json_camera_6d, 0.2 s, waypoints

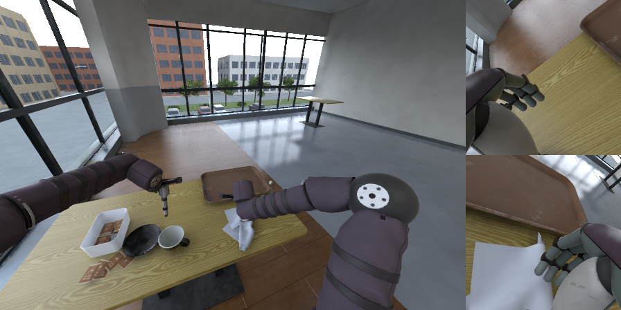R 48 281 770, 0 89 46, 23 -44 87, 45, tips 15 12 140, 21 72 141, 4 71 140, -13 72 136, -28 75 121. L -292 209 682, 0 89 46, 34 44 -83, 114, tips 15 24 137, 21 -109 141, 4 -109 141, -13 -110 136, -28 -111 118. Camera 678, 0 -89 -46
{"right": {"position": [0.048, 0.281, 0.770], "rotation": [-0.974, -0.104, 0.199, 0.225, -0.444, 0.867], "gripper": 0.045, "thumb": [0.015, 0.012, 0.140], "index": [0.021, 0.072, 0.141], "middle": [0.004, 0.071, 0.140], "ring": [-0.013, 0.072, 0.136], "little": [-0.028, 0.075, 0.121]}, "left": {"position": [-0.292, 0.209, 0.682], "rotation": [0.941, -0.156, 0.299, 0.337, 0.436, -0.834], "gripper": 0.114, "thumb": [0.015, 0.024, 0.137], "index": [0.021, -0.109, 0.141], "middle": [0.004, -0.109, 0.141], "ring": [-0.013, -0.110, 0.136], "little": [-0.028, -0.111, 0.118]}}

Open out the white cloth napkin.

{"right": {"position": [0.042, 0.278, 0.778], "rotation": [-0.902, -0.192, 0.385, 0.431, -0.412, 0.803], "gripper": 0.045, "thumb": [0.015, 0.012, 0.140], "index": [0.021, 0.072, 0.140], "middle": [0.004, 0.071, 0.140], "ring": [-0.013, 0.072, 0.136], "little": [-0.027, 0.074, 0.120]}, "left": {"position": [-0.291, 0.209, 0.682], "rotation": [0.941, -0.156, 0.299, 0.337, 0.437, -0.834], "gripper": 0.114, "thumb": [0.015, 0.024, 0.137], "index": [0.021, -0.109, 0.141], "middle": [0.004, -0.109, 0.141], "ring": [-0.013, -0.110, 0.136], "little": [-0.028, -0.111, 0.118]}}
